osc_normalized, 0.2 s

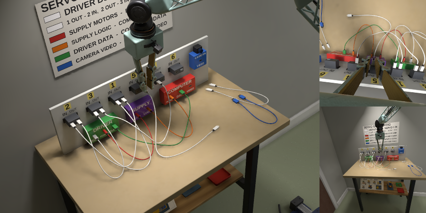R 618 -696 196, 0 -7 -100, 100 -1 0, 19. Base. Camera 1314 474 1198, -41 -65 -64, -81 59 -8

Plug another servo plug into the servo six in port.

[-0.076, 0.110, 0.029, -0.003, -0.003, -0.176, 0.52, 0.000, 0.000, 0.000]
